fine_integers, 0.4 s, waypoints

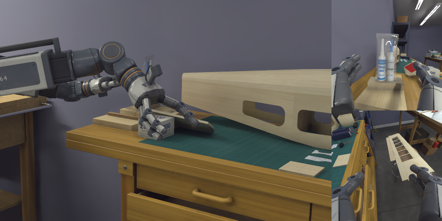R 614 -396 128, 52 -64 -56, -79 -61 -4, 102, tips 0 -60 145, 12 59 147, -12 58 147. L 603 350 120, 80 -53 27, -55 -83 -1, 116, tips 0 68 146, 12 -66 147, -12 -65 147. Camera 342 -1591 428, 20 96 -21, 98 -20 2
61409,-39569,12821,22114,-11240,11989,10178,0,-6035,14537,1152,5870,14683,-1151,5834,14687,60337,34962,11976,15909,-4946,21068,11612,0,6765,14567,1151,-6565,14683,-1152,-6550,14688

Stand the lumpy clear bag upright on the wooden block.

61437,-39551,12810,22122,-11243,11984,10225,0,-6077,14526,1152,5906,14677,-1151,5870,14681,59643,35501,12351,15879,-4956,21068,11628,0,6690,14542,1152,-6601,14674,-1151,-6586,14679
